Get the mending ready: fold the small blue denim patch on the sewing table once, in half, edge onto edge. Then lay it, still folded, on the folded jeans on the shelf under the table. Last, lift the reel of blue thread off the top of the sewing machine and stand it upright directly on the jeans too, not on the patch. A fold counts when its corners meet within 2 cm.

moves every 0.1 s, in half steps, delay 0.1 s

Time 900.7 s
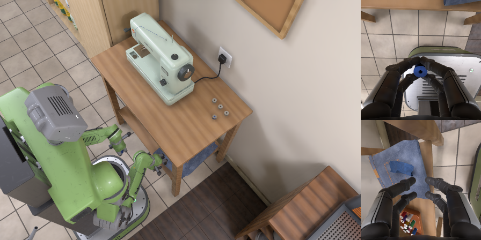C563 R487919389536591522423542452018t518483647i518517646m482517647r482483647e444848302 L429908405500600501561500421000t519504647i518493647m482494646r482506646e355839386

L560518534
L578524543499500502500
L586526549
L589526549
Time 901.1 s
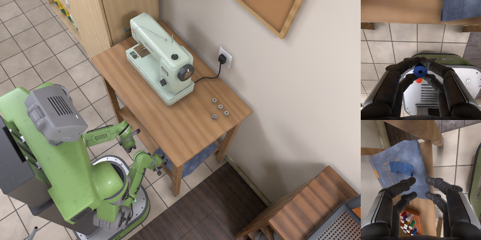C563 R488920389536591522423542452018t518483647i518517646m482517647r482483647e444848302 L445913414499600500561500421000t519504647i518493647m482494646r482506646e372845389

L590526544
L591526536
L595526518
L597526502
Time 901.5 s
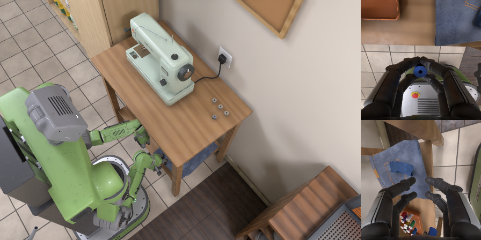C563 R488920389536591522423542452018t518483647i518517646m482517647r482483647e444848302 L465919421499600500561500421000t519504647i518493647m482494646r482506646e393848396

L599528490
L595528485
L585530482500500497500
L572534482
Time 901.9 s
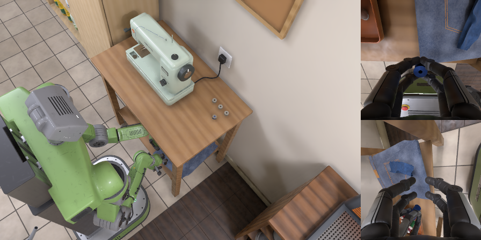C563 R488920389536591522423542452018t518483647i518517646m482517647r482483647e444848302 L485926419499600500561501421000t519504647i518493647m482494646r482506646e413845401

L555536485
L541536486
L526534490
L512530494
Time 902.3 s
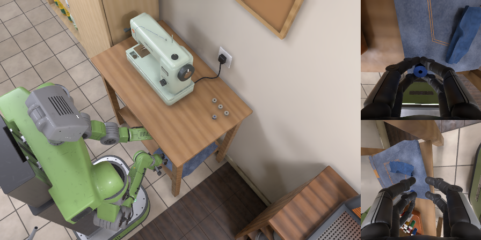C563 R488920389536591522423542452018t518483647i518517646m482517647r482483647e444848302 L495934416499600500561500421000t519504647i518493647m482494646r482506646e425842402

L502524497
L498516499
L498508499
L497506500
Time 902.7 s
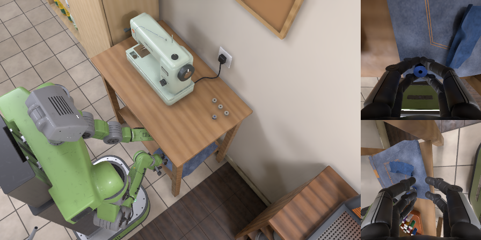C563 R488920389536591522423542452018t518483647i518517646m482517647r482483647e444848302 L495938416500600500561500421000t519504647i518493647m482494646r482506646e427841402

L498504499
L498502499t499494497i500509496m500508497r500493497
Li500510496m500509496r500492497
hold
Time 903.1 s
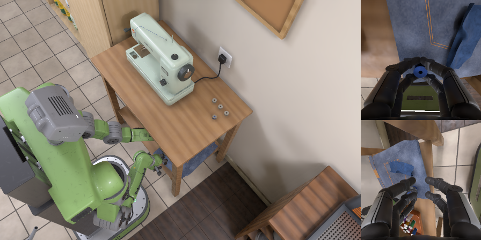C563 R488920389536591522423542452018t518483647i518517646m482517647r482483647e444848302 L495938416500600500561500421000t519503646i518494646m482494646r482506646e427841402

Lt500495498
L497502500
L497504500
L498504499
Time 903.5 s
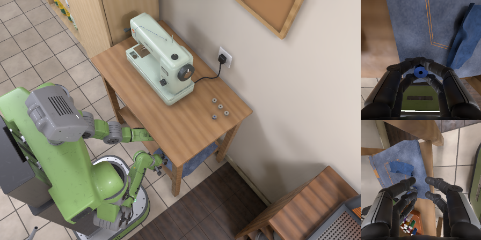C563 R488920389536591522423542452018t518483647i518517646m482517647r482483647e444848302 L495938416500600500561500421000t519502646i518496646m482494646r482506646e427841402

L498504499
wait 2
L498504499
L498506499
hold
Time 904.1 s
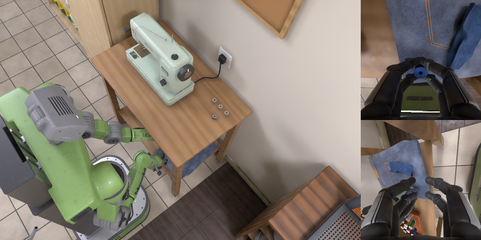C563 R488920389536591522423542452018t518483647i518517646m482517647r482483647e444848302 L495939416500600500561500421000t519502646i518495646m482495645r482504646e428841402

hold
L497502500i500507497m500507497
Lt500503499i500500498m500500499r500501499
Lt500516501i500486501m500486501r500514501
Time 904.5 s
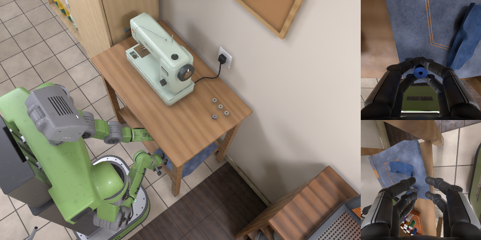C563 R488920389536591522423542452018t518483647i518517646m482517647r482483647e444848302 L495939416500600500561500421000t519503646i518496645m482496645r482504645e428841402

Lt499523501i500477501m500478501r500523501
L498500499t499523501i500476502m500476502r500524502
Lt500513500m500484501r500515501
Lt500505500i500494500m500494500r500506500
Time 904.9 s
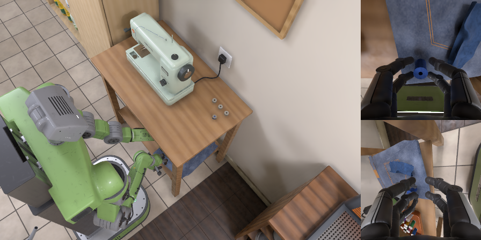C563 R488920389536591522423542452018t518483647i518517646m482517647r482483647e444848302 L495939416500600500561500421038t518527647i518473647m482473647r482527647e428841402

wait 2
L500496500
L500488500
L500478500
L500464500
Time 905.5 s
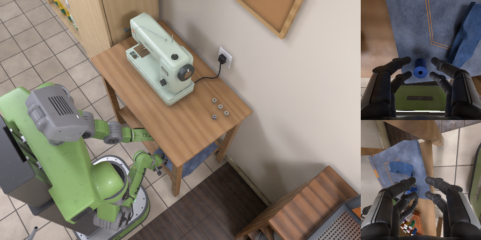C563 R488920389536591522423542452018t518483647i518517646m482517647r482483647e444848302 L495937416500600500561500421041t518528647i518472647m482472647r482528647e427842402

L497454500
L490448503
L478448508
L458452515
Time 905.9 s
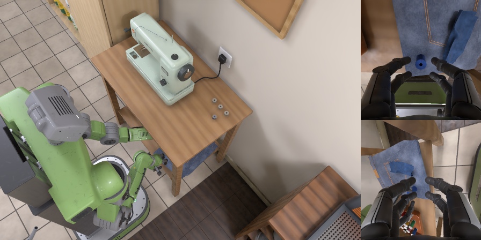C563 R488920389536591522423542452018t518483647i518517646m482517647r482483647e444848302 L494927416500600500561500421041t518528647i518472647m482472647r482528647e420843401

L436458521
L417468522
L407478522
L401486520
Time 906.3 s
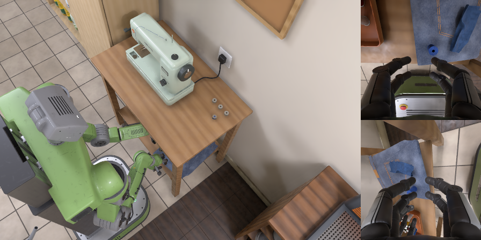C563 R488920389536591522423542452018t518483647i518517646m482517647r482483647e444848302 L480919420501600500561499421041t518528647i518472647m482472647r482528647e403846399

L402490518
L423492514
L450496509
L474498505
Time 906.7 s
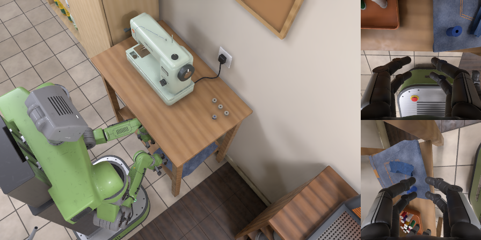C563 R488920389536591522423542452018t518483647i518517646m482517647r482483647e444848302 L462917424501600500561499421041t518528647i518472647m482472647r482528647e390847395

hold
hold
hold
hold
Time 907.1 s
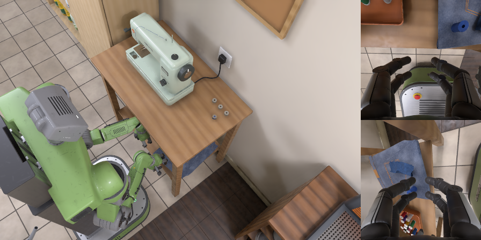C563 R488920389536591522423542452018t518483647i518517646m482517647r482483647e444848302 L460917424500600500561500421041t518528647i518472647m482472647r482528647e389847395

hold
hold
hold
hold
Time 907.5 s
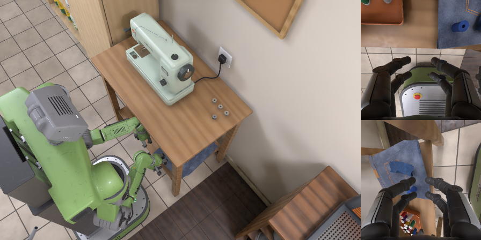C563 R488920389536591522423542452018t518483647i518517646m482517647r482483647e444848302 L460917424500600500561500421041t518528647i518472647m482472647r482528647e389847395

hold
hold
hold
hold
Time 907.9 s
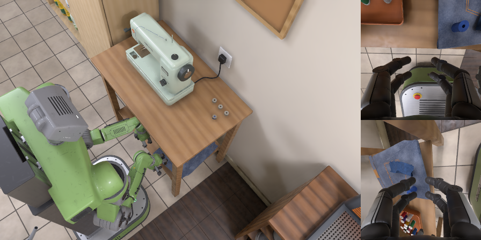C563 R488920389536591522423542452018t518483647i518517646m482517647r482483647e444848302 L460917424500600500561500421041t518528647i518472647m482472647r482528647e389847395

done
